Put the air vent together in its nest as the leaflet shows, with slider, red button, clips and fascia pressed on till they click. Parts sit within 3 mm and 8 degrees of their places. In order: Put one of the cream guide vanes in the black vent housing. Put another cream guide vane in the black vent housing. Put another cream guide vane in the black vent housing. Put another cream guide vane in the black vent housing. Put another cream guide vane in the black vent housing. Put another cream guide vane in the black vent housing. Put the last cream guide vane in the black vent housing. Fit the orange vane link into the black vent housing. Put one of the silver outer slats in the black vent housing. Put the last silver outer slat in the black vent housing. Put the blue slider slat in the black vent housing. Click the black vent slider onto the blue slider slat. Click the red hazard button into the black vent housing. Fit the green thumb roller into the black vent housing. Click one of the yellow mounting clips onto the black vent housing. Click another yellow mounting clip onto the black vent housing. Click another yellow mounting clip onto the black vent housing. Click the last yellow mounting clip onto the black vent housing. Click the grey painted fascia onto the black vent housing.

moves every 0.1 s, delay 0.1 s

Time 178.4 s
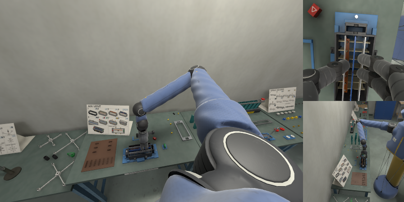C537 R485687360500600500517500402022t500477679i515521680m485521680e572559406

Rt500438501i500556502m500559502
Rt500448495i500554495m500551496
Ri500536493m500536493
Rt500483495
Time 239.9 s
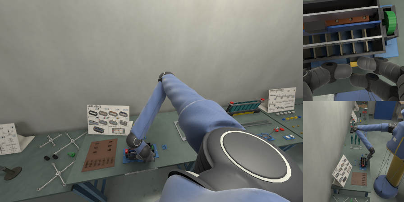C537 R489706344500596527600500498001t500486658i515515660m485505657e526570408

hold
R500501499t500503499i500494498
R500499499t500499500i500499500
R500499499t500498500i500501500m500502500
R500496499t500497500i500503500m500503500
R500485499t500496500i500504500m500505500
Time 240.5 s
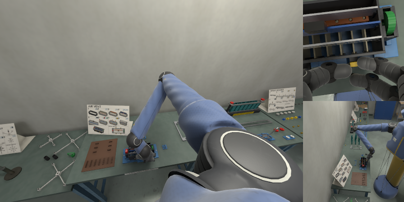C537 R490706344500596527600500498003t500485659i515516660m485505657e526569408

R501474500500503500500t500496500i500504500e505477503
R508470509500513500500t500498500i500501500m500508502
R516472521500525499500i500499500m500508502
R523478532500537499500m500507502
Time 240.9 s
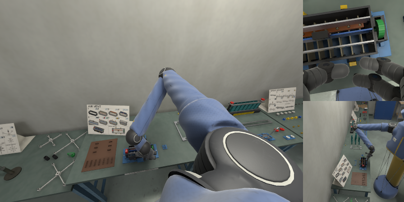C537 R492696347503596527599501486012t500481659i515519660m485512658e532558409

R527486539500543499500e557475502
R529493542500545499500m500502501e560481499
R528497542500546499500
R528501542499546499500
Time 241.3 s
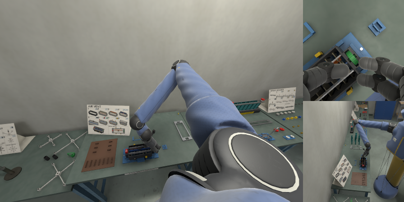C537 R503691363519596519572500431014t500481659i515518660m485517660e556550409

R528503542499546499500e560497490
R529504542500546499500e555498488
R529503542500545499500e552500487
R530503543500546500500e552506484
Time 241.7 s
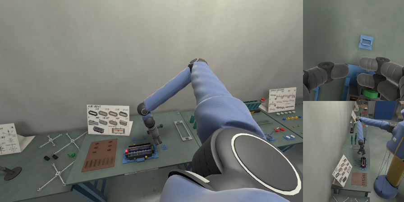C537 R515692381527596502512498401014t500481659i515518660m485517660e579547404

R530502543500545500500e547503485
R531506541499545500500e544507484
R530503542500546500500
R531505542500545500500
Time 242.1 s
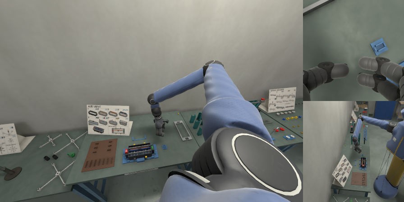C537 R528696399522596483448497415014t500481659i515518660m485517660e597551397

R531503542500545500500
R531503541500545501500
R532503541501546501500e530505484
R532503541501546501500
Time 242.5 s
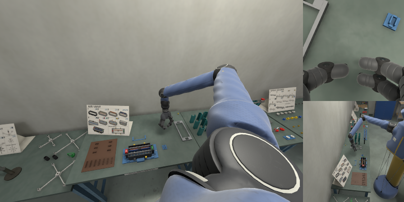C537 R540698417506596472406496466014t500481659i515518660m485517660e612554390

R531503541501545501500
R531504540501545500500
R531503540501545500500
R531503540501546501500
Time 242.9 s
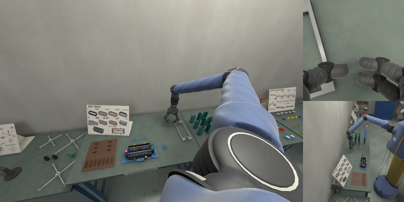C537 R553700435488596474405496531014t500481659i515518660m485517660e621557383

R531503539501546501500
R531503538502546501500
R529503538502545501500
R530505538502545500500
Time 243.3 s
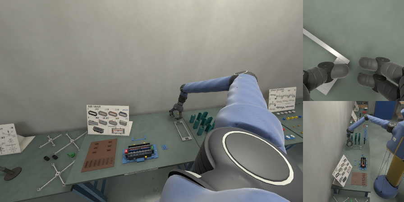C537 R565702453474596488446496584014t500481659i515518660m485517660e629559377

R529506539502546500500e505502497
R528508540502546500500e500503499
R526509538503544500500e497505503
R522512530502536499500
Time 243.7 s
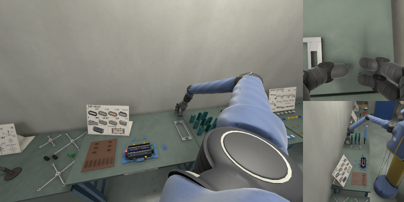C537 R578705471472596507509495599014t500481659i515518660m485517660e630560376

R514511520502526500500
R506507510502514500500
hold
hold
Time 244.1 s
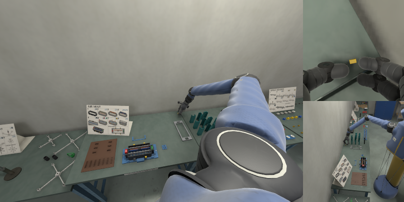C537 R584710479476596516540495591014t500481659i515518660m485517660e629561376

hold
hold
hold
hold
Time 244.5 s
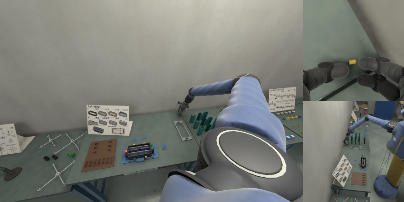C537 R583710479476596517540494591014t500481659i515518660m485517660e629561376

R499499499
hold
R499498498
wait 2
R500503498
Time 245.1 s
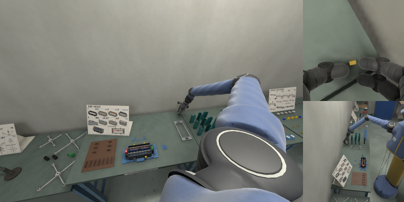C537 R583710479476596517540494591014t500481659i515518660m485517660e629561376

R500508497501499499500
R499510497
R499508497
hold
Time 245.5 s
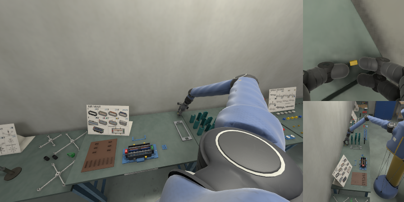C537 R583714478477596517539493592014t500481659i515518660m485517660e628563378

R500499498
hold
hold
hold
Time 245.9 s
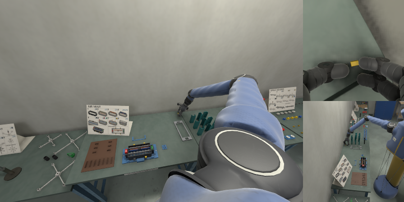C537 R583715478477596518539493592014t500481659i515518660m485517660e628563378

hold
Rt500505500i500495500m500495500
hold
R500498499t500505500i500495500m500495500
Rt500504500i500495500m500495500
Rt500499499i500499499m500495500
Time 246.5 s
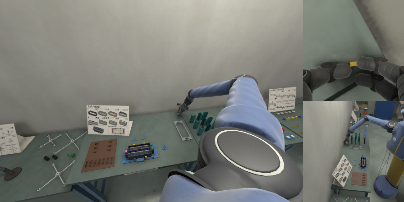C537 R583715478477596518539493592006t500485659i515514661m485512660e628563378

Rt500498499m500495500
Rt500501499i500497498m500500499
Rt500504498i500496498m500500499
Rt500505498
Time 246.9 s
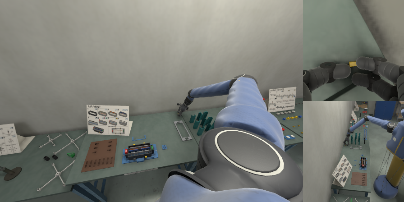C537 R583715478477596518539493592004t500484659i515514660m485508659e628563378

Ri500495498
hold
Rm500499499
Rt500504498i500494497
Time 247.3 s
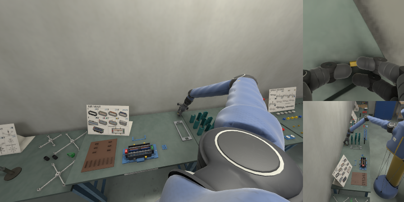C537 R583715478477596518539493592004t500485659i515514661m485509659e628563378

hold
hold
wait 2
R500497498
hold
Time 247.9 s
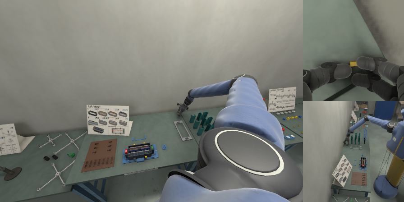C537 R583715478477596518539493592003t500485659i515514661m485508658e628563378

hold
hold
R495487494500494500500
R489477486500487500500
R480475474500475500500
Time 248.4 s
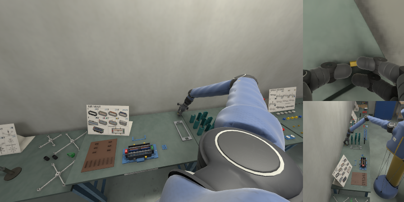C537 R582712477476596516534492594003t500485659i515514661m485508658e630561375

R472480464500463500500
R465484460500457500500
R463488458500455500500e490497510
R462490458499455500500e485498512
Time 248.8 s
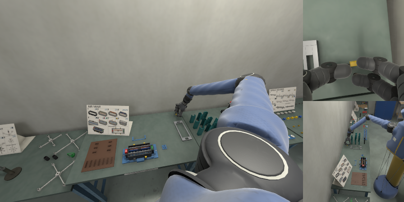C537 R570704463471596503482491598003t500485659i515514661m485508658e632559375

R463491458499455500500e481497517
R463492457499455500500
R462492457499455501500
R462493456499455500500
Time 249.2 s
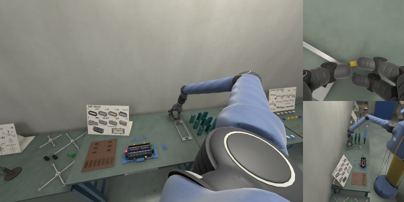C537 R555701444475596486426491567003t500485659i515514661m485508658e627558379

R462492456499455500500
R462492457499455500500
R462492457499455500500
R461492456499455499500
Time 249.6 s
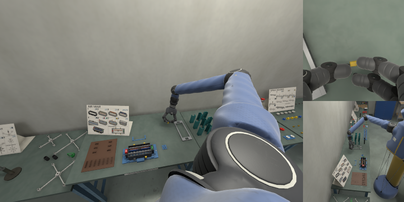C537 R539699427488596473401490509003t500485659i515514661m485508658e616557387

R462492455499455499500
R461492455499455499500
R462493455499455500500
R462493455499455500500
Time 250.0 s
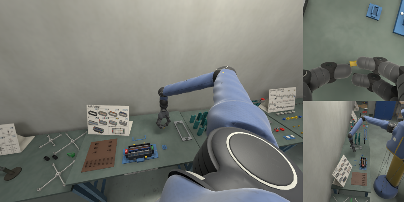C537 R524696409507596472416491447003t500485659i515514661m485508658e600556396

R462492455499455499500e443491524
R462492456499456499500e437484524
R464492457499458499500e437485520
R464492456499458499500e436493516
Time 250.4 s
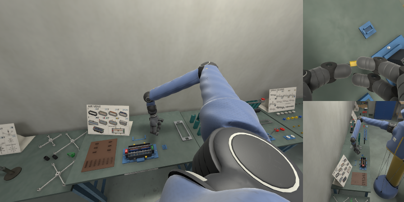C537 R510693391524595481465490407003t500485659i515514661m485508658e576550405

R464492455499457500500e435494513
R463492454499456500500i500493496
R464492454499456499500
R464493454499456499500
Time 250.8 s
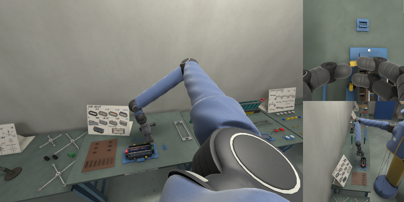C537 R495691373531595498528489405003t500485659i515514661m485508658e546549409

R464493455499457500500e425499497
R465497455500457500500
R465502455500457500500
R466508456500457499500
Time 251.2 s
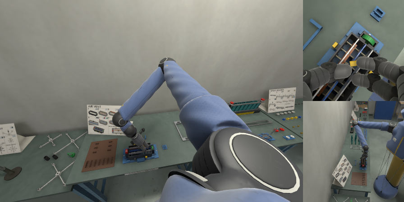C537 R480689355527595517579488440003t500485659i515514661m485508658e513550406

R469512459500459499500e431517482
R477514469500470500500e445507483
R485515480500482501500e459497485
R494514491500492501500e475493490
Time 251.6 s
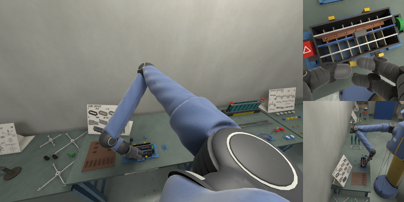C537 R469694341516595528598487487003t500485659i515514661m485508658e487552398

R499515497
R500510499
hold
R500499499500500500500
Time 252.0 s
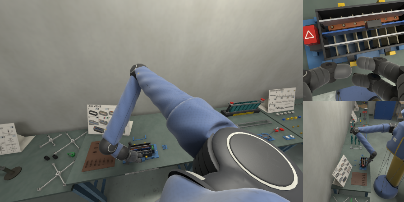C537 R468700340514595528599488491003t500485659i515514661m485508658e483554397

hold
hold
hold
hold
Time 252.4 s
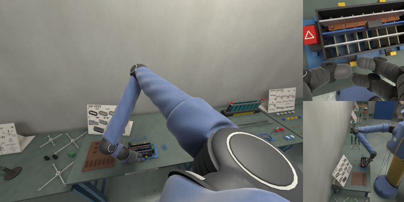C537 R468700340514595528599488491003t500485659i515514661m485508658e483554397

R500499498
hold
R500499498
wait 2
R500500499500499500500e502498502
R500501499500498500500
R500501500500497500500
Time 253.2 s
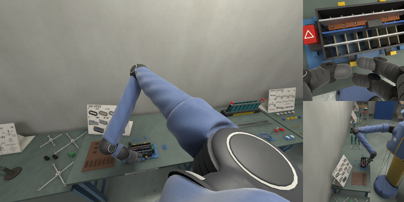C537 R468700340514595528599488492003t500485659i515514661m485508658e482553396

R500501500500497500500
R501502500500498500500
R501503499
R500504499500499500500
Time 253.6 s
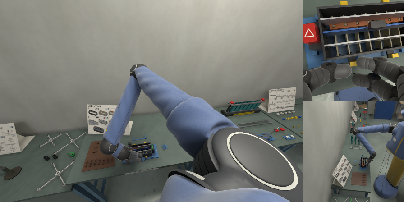C537 R468701340513595529599488496003t500485659i515514661m485508658e483554397

R500499499500500500500
hold
R500497498
hold
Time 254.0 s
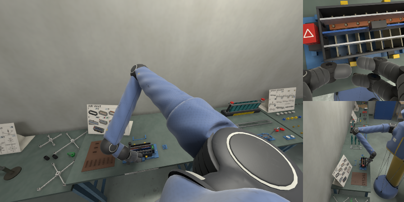C537 R468701340513595529599488496003t500485659i515514661m485508658e483554397

hold
hold
hold
R500499499500499499500
R500501498
